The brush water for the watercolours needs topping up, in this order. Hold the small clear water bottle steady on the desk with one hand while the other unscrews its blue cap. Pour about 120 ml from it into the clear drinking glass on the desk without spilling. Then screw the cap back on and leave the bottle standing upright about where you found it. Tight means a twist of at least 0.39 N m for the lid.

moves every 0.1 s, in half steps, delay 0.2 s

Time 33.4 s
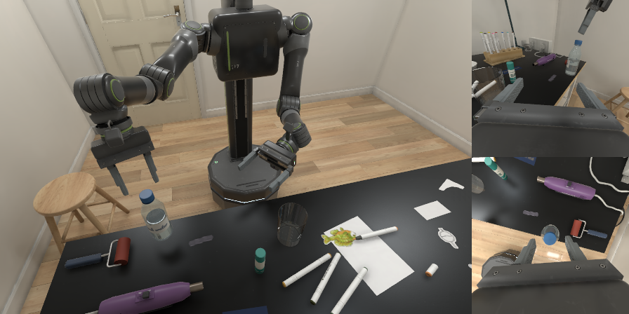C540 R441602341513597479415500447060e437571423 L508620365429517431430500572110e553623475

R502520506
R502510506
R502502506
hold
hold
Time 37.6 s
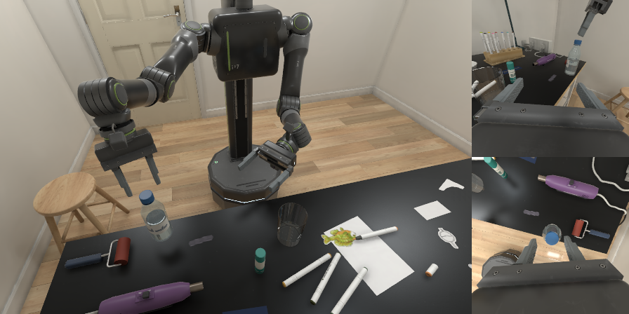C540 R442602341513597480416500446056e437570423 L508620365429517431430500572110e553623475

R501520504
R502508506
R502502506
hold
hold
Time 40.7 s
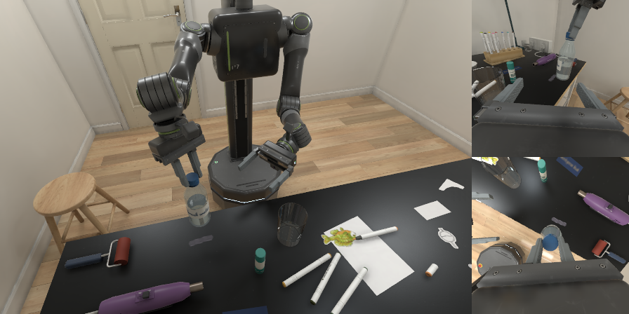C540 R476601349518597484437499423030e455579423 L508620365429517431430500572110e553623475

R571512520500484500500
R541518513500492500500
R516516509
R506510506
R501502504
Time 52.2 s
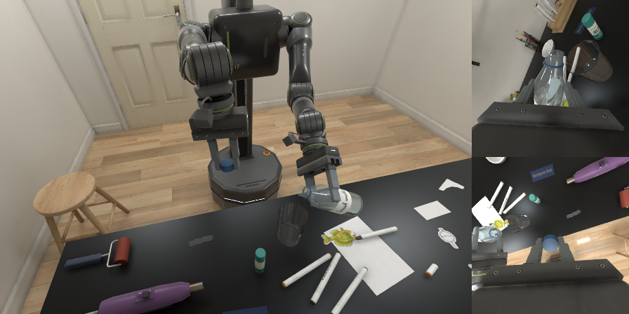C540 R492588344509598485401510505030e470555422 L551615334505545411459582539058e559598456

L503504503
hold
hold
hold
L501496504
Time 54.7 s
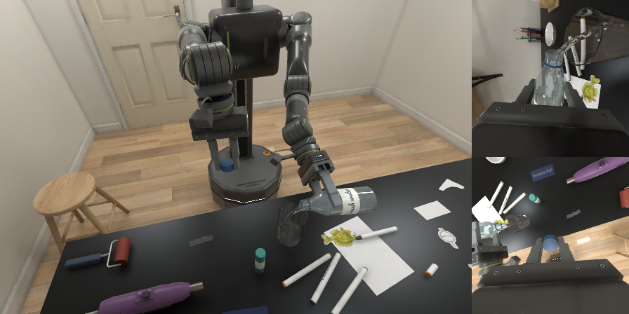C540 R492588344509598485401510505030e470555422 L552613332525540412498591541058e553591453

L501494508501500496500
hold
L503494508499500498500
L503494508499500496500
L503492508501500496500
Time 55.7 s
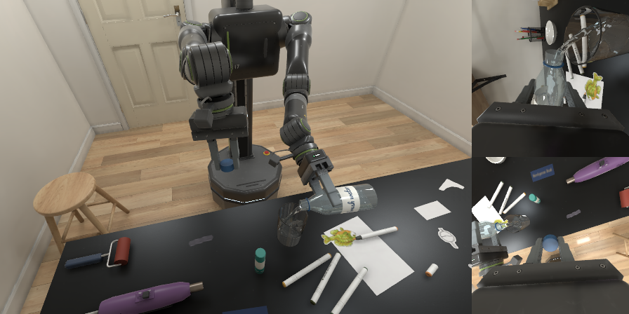C540 R492588344509598485401510505030e470555422 L552612332527539412503591541058e553590453

L501494508501500496500
hold
L502494506499500498500
L503492508501500496500
hold
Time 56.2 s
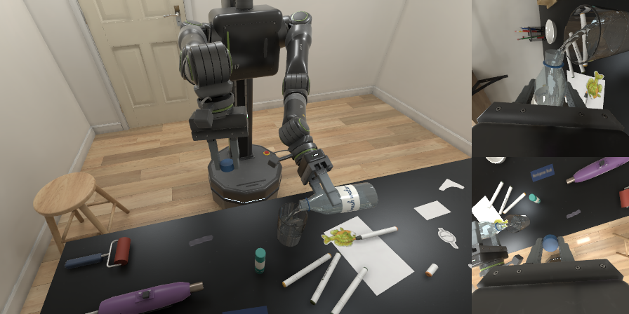C540 R492588344509598485401510505030e470555422 L552612332528538412506591541058e552589452

L501494508499500498500
L500494506499500496500
L501494508501500496500
L503496508500500500500
L503504509498500513500
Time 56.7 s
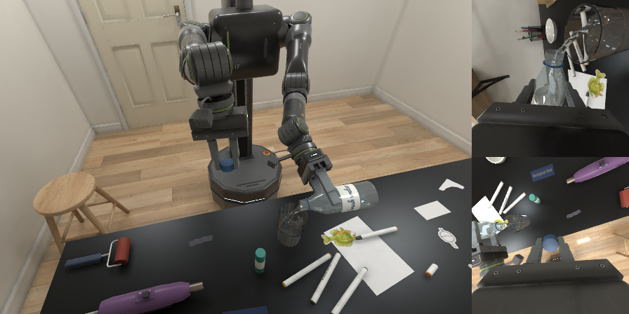C540 R492588344509598485401510505030e470555422 L552611331530537412509591541058e552588452

L505512509497500527500
L507516508497500533500
L505514507497500535500
L503512508497500535500
L500508506495500534500
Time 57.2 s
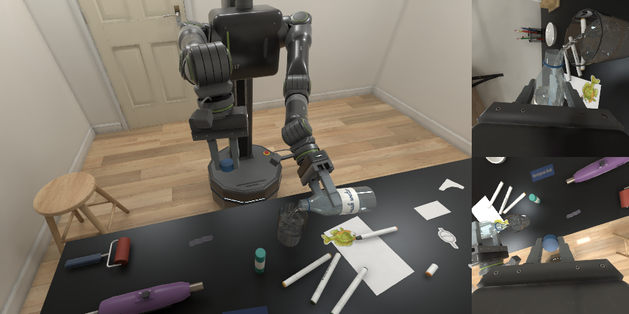C540 R492588344509598485401510505030e470555422 L552614332522541412491591540058e555592453

L498508507495500534500
L498504505497500533500
L495494510500502523500
L490480520501502515500
L477462536505504521500
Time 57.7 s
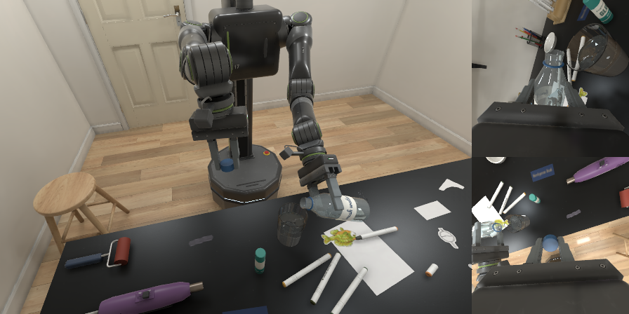C540 R492588344509598485401510505030e470555422 L552617332509544410463585538058e558596455

L460450550508506533500
L442458559509510543500
L426480562512512551500
L416502555511516555500
L410518544509518556500
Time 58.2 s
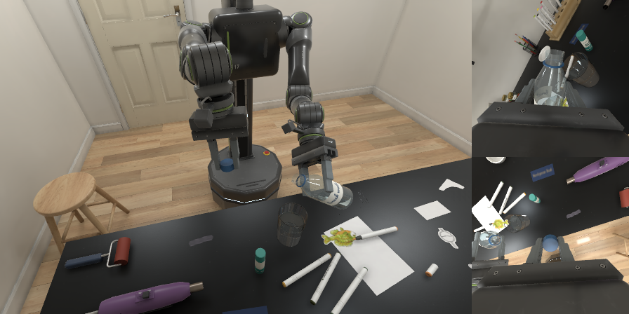C540 R492588344509598485401510505030e470555422 L541608343489549414442567546058e557606461

L407524531507518557500
L402524517505520557500
L398524506503520556500
R501500510 L400524499502520554500
R504512518503500503500 L410526498499518547500
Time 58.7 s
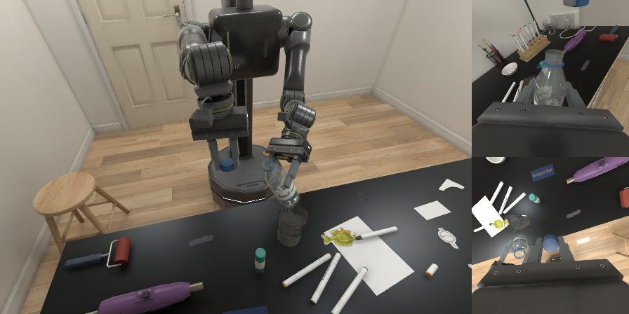C540 R492588344509598485401510505030e470555422 L515613352450539423426526562058e553611465

R509526526508498506500 L423528497498514537500
R515540537513496508500 L446526498500508523500
R520550544519496510500 L470524500500504513500
R516546539517498511500 L487518505
R511534530511498507500 L498510507
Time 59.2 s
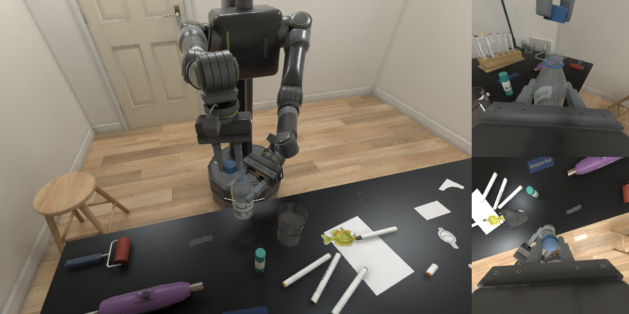C540 R494595349504600492400505504030e473559422 L495621350430518431430501571058e549602459

R503520520505498502500 L501502508
R500512513
R500504511
hold
hold
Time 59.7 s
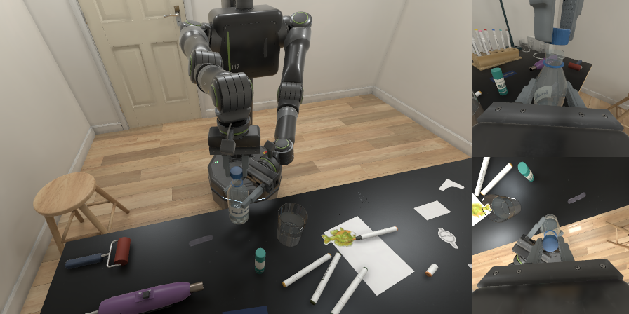C540 R496603352500600500400500503030e476559423 L493624350430518431430500571058e549600458

hold
hold
hold
L503494509
L504494511
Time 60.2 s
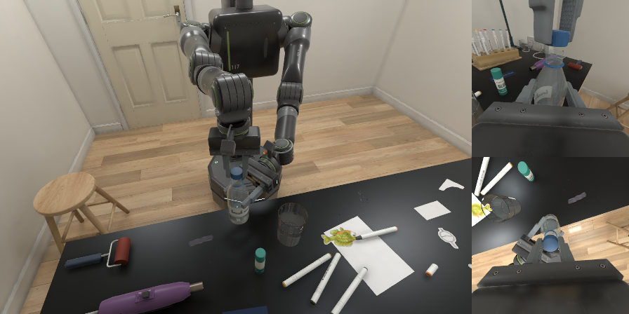C540 R496603353500600500400500503030e475559423 L493624350430518431430500572058e549600458

hold
hold
hold
R500502511
R500506511501500502500
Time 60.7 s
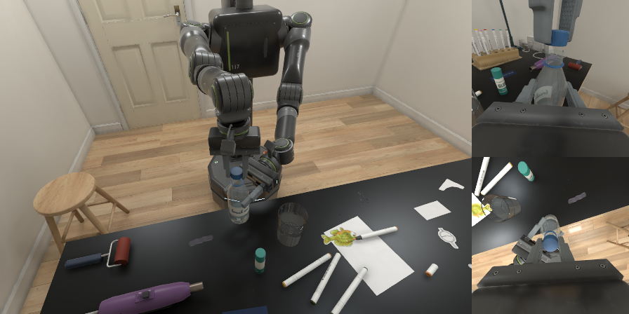C540 R497603353500600500400500503030e476559423 L494624350430518431430500571058e549601459

R500510511
R500510511
R500514511
R499512509
hold
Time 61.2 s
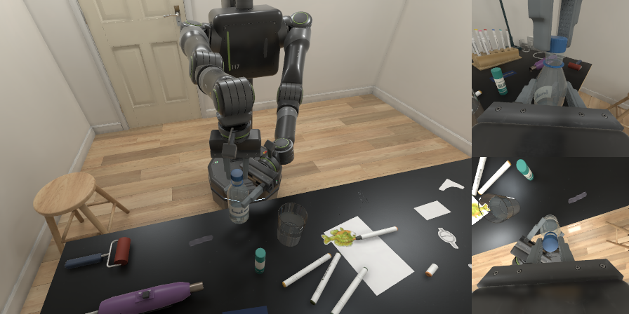C540 R497605353500600500400500503030e476560423 L494624350430518431430500571058e549601459

R497510510 L501494508500500500500
hold
hold
R499506509
R499502509
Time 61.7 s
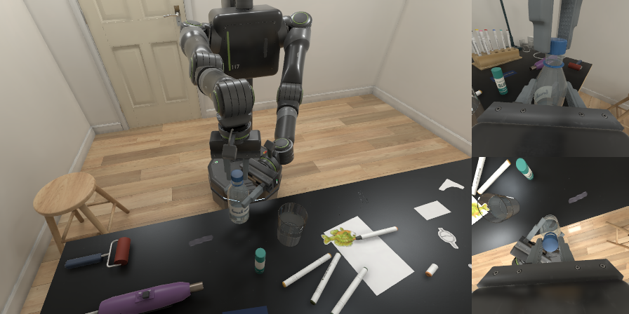C540 R497606353500600500400500503030e476560423 L494624350430517431430500571058e549602459

R500502511
R498502513
hold
R495502510
R498500505
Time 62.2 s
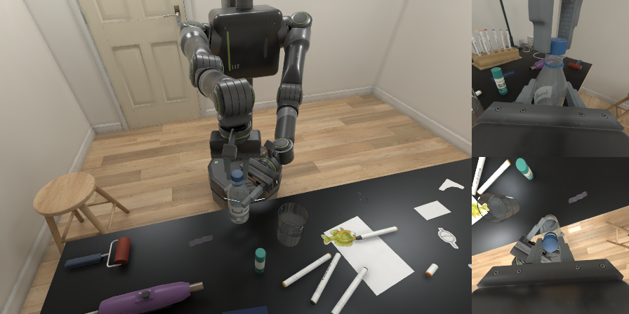C540 R497606353500600500400500503030e475563423 L494624350430517431430501571058e549602459

R499498504
R503496508
R505498509
R502498512
R499498515 L501494508
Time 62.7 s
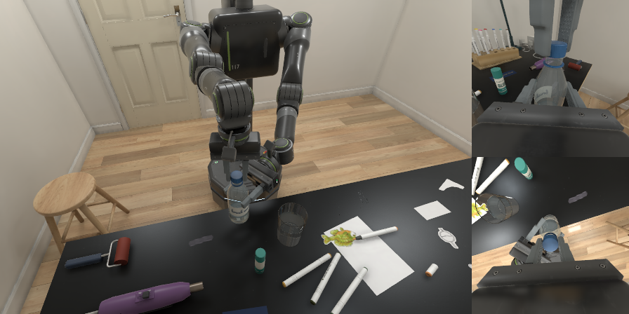C540 R497606353500600501400500503030e477558423 L494624350430518431430500571058e549601459

R498502511
R498504507
hold
hold
hold
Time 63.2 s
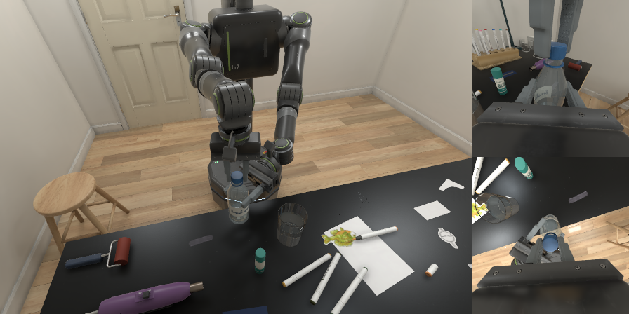C540 R497607353500600501400500503030e476561423 L493624350430518431430500571058e549601459

R498498511
hold
hold
hold
hold
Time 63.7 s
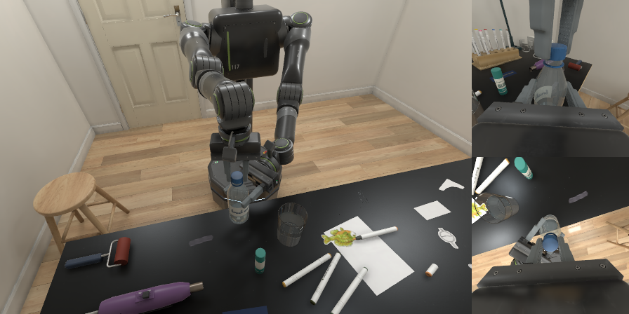C540 R497607353500600500400500503030e476562423 L493624350430518431430500571058e549601459

R499502509
R499508509500502500500
R501506508500508500500
R499502509498520501500
R500502511498552501500
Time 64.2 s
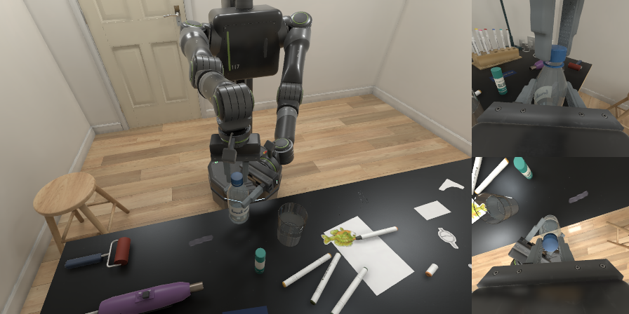C540 R497608353500600501400500504030e476561423 L494624350430518431430499571058e549601459

R499502509500582500500
R499502509500600500500
R499502509498608501500
R499502509498610501500
R499502509500608500500
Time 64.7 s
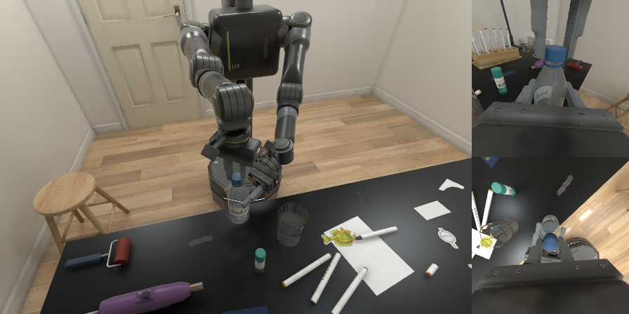C540 R496608353500600500424500565030e475563423 L494624350430518431430500571058e549601459

R499502509498610501500
R499502509498610501500
R501502508500610500500
R501502508498610501500
R501502508498610501500
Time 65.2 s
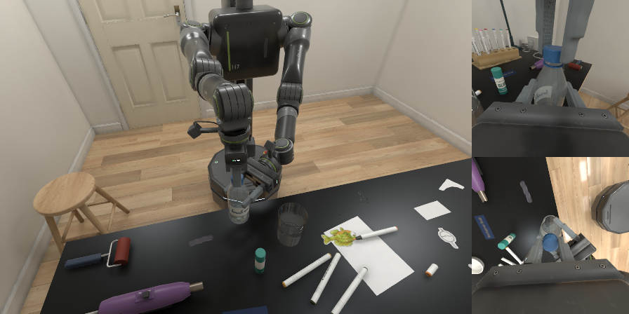C540 R496608353500600501526499596030e475563423 L494624350430518431430500571058e549601459

R499502509498610501500
R498502507498610501500
R500502506498610501500
R500502506498610501500
R500502506498610501500
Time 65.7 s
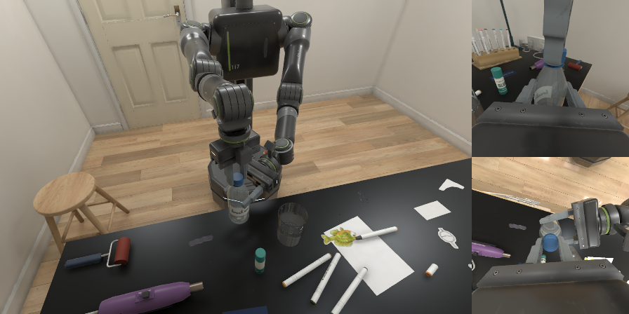C540 R497608353500600501593500537030e475564423 L494624350430518431430500571058e549601459

R498502507498610501500
R498504507498610501500
R498504507498610501500
R498504507498608501500
R498504507499602503500
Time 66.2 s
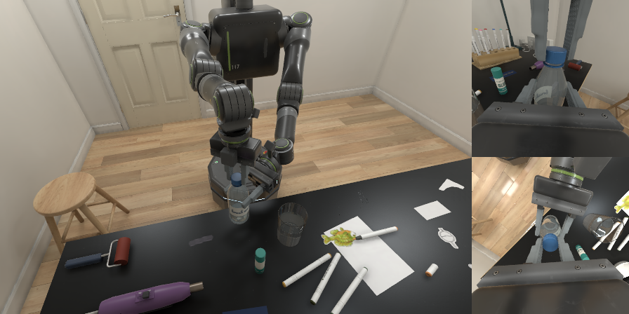C540 R497608353500600500579500439030e475565423 L494624350430518431430500571058e549601459

R498502507501594502500
R498502507498578501500
R498502507498564501500
R498502507498548501500
R498502507498534501500
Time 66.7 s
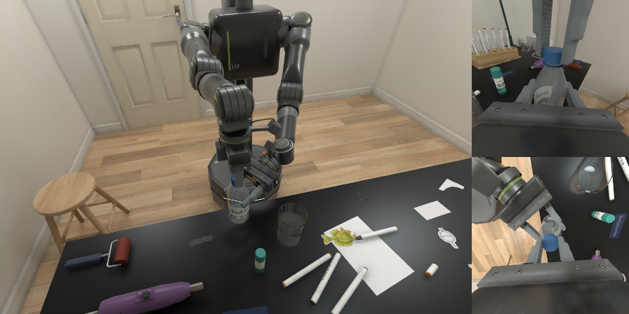C540 R497609353500600500508500400030e475564423 L493624350429518432431500572058e549601459

R500502506498520501500
hold
hold
R498502507498508501515 L504494505498494501532
R498502505498508501514
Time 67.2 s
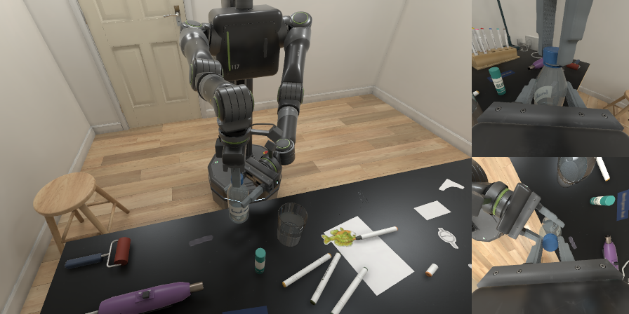C540 R497609353500600501490501401030e475564423 L493624351428518433432499573058e550600458

R498502505498506501500
hold
hold
R501498508 L502496506
hold
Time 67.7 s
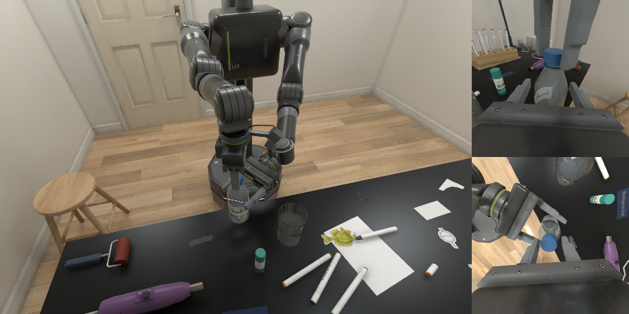C540 R497609353500600500488500401044e475564423 L494624350429517432430499572090e549601459

R499496509499506496500 L506494511
R499494509497514492500 L510494516
R499496509495524487500 L517492524
R501498508493530481500 L526488533
R501498508493534479500 L536488542
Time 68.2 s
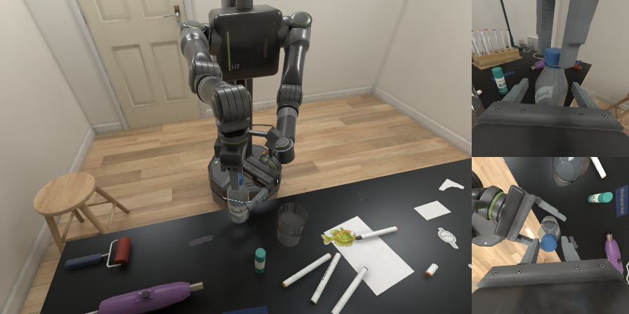C540 R497609353504600499480499402044e472570423 L495623351430517431430500571090e550606462

R502498506493534479500 L544486548
R501498504494528483500 L548486551
R501498504496520489500 L547486549
R501498504498510494500 L537488540
R501498504499502498480 L524492527
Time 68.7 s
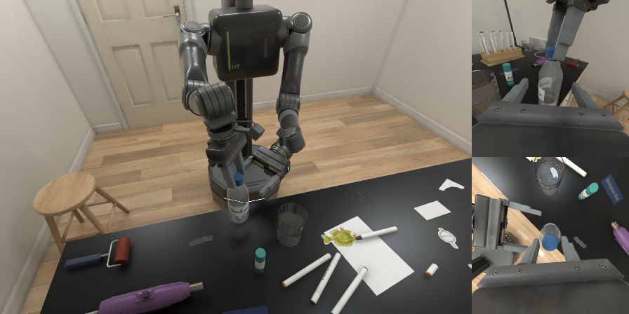C540 R497609354519597489453499412044e465583425 L506620363430518431430500571090e552622475

R501498502 L512494515
L504496505
hold
hold
hold
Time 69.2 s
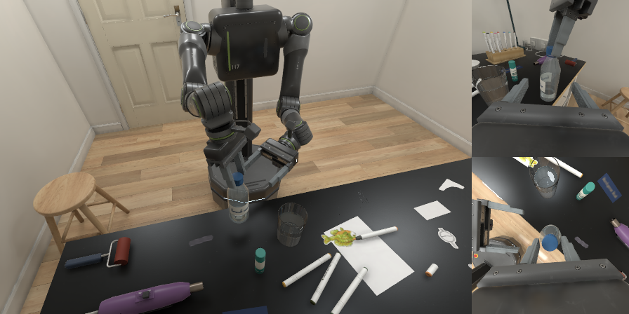C540 R497609353520597488450500413031e465583425 L510619367430517431430500571090e553625477

L501498504
R501492504
R501486504
R501474504
R501466504
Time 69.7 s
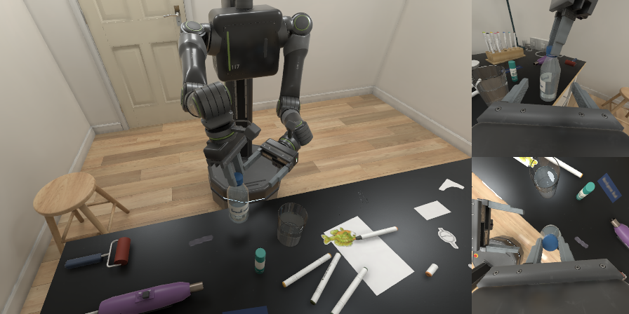C540 R497608353520597488450500413030e465583425 L510619367430517431430500571090e553625477

R499468504
R499474504
R501484504
hold
hold
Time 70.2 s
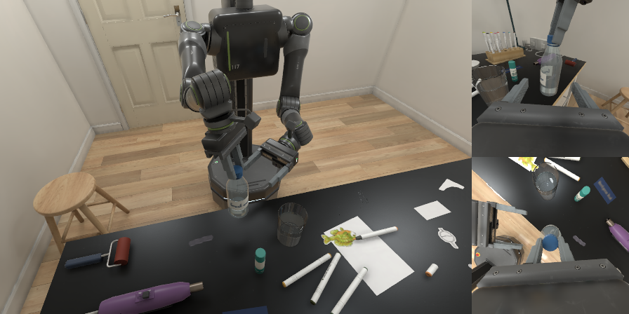C540 R497601353520597488450500413030e465578424 L510619367430517431430500571090e553625477

hold
hold
hold
L500498500
L499498498
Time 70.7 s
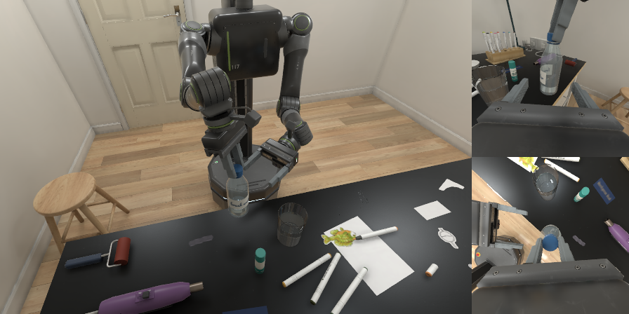C540 R497601353520597488450500413030e465579424 L510619367430517431430500571090e553625477

hold
hold
R499496504
R485496501500502500500
R465498496500506500500
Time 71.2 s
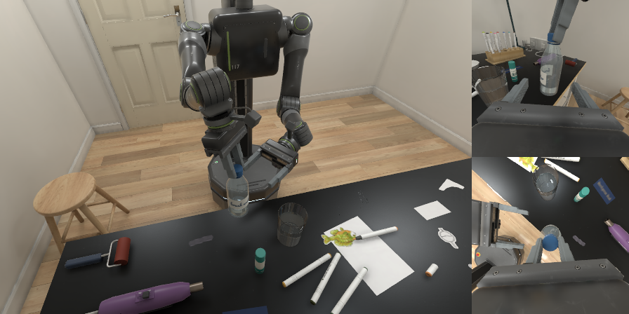C540 R497601353520597488450500413030e465579424 L510619366430517431430500571090e553624477

R433498490499514498500
R407498484499522498500
R391498479500528500500
R385500479501532502500
R383498480498534501500
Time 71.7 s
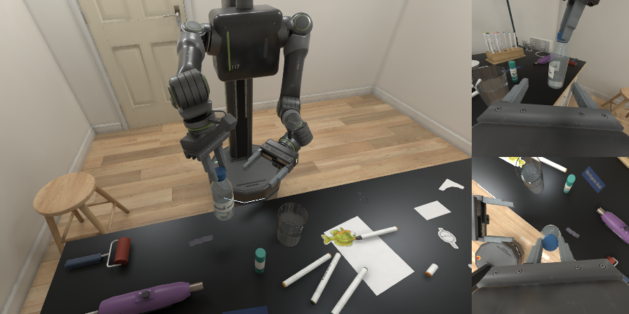C540 R480601350520597485440500420030e453579423 L510619366430517431430500571090e553624477

R385498479498534501500
R396502481500528500500
R412506486500522500500
R437512490499516503500
R462518494499508503500
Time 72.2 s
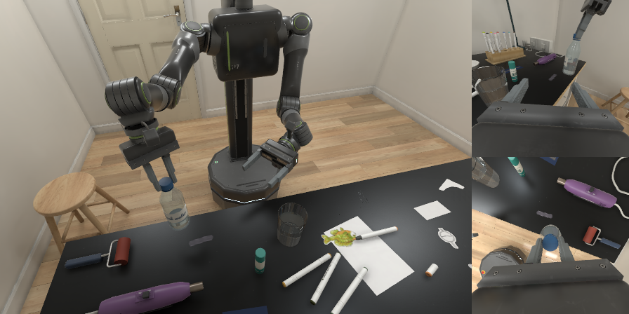C540 R449603344515597481419501441030e438574424 L510619367430517431430500571090e554624477

R483520500
R493518505500502500500
R499512504
R502506506500500500518
hold
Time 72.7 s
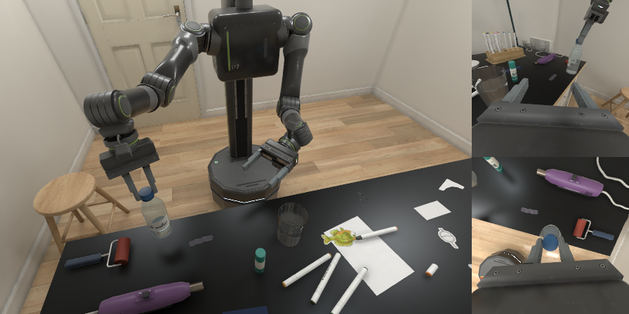C540 R441608342513597480416500446030e436575424 L510619366430517431430500571090e554624477

R502498506
hold
hold
hold
R502496506
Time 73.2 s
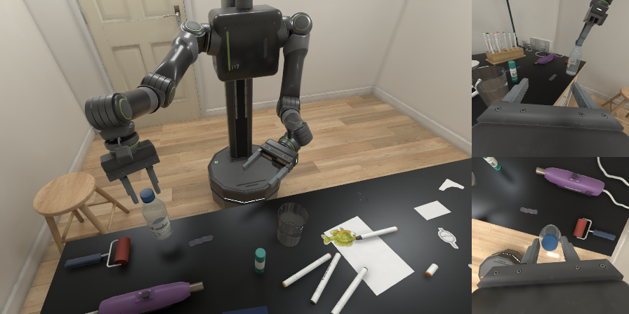C540 R441609342513597480416500446048e436575424 L510619367430517431430500571090e554624477

R502488506
R502474506
R499454504
R501438504
R502432506
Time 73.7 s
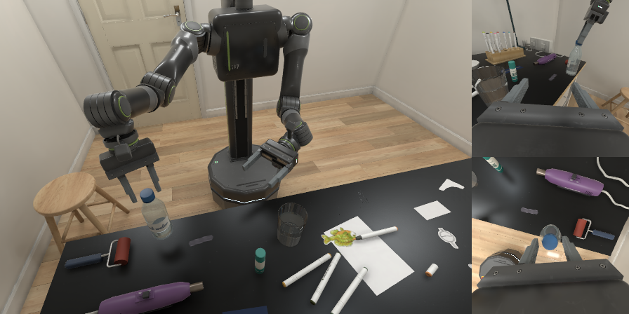C540 R441605342513597480416500446048e436572423 L510619366430517431430500571090e554624477

R503434508
R502448506
R502466506
R502484506
hold
